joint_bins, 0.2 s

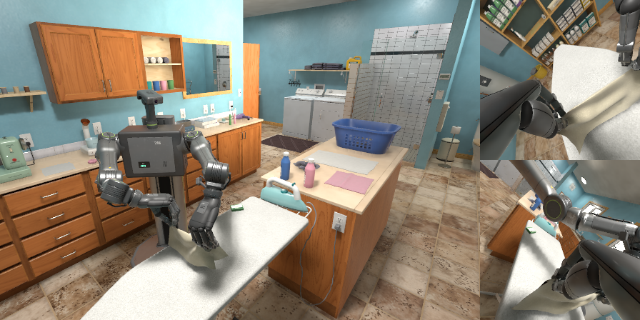R joints 83 -6 36 68 -90 -76, 716 217 1025, 3 37 -93, -39 86 33, 0, tips 18 45 149, 26 59 149, 5 59 150, -15 58 145, -33 60 130. L joints 74 31 46 37 -95 -40, 866 368 1034, -2 21 -98, -76 63 16, 0, tips 21 -52 147, 25 -70 149, 5 -60 150, -15 -59 145, -33 -61 130. Torso joints 637. Camera 1574 434 1611, -93 6 -36, 7 100 -1

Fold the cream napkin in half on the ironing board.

123 124 140 134 130 136 0 128 128 128 128 128 128 128 128 128 128 128 128 128 128 128 135 128 120 113 115 128 0 129 125 127 128 129 128 128 129 127 128 128 128 128 128 128 128
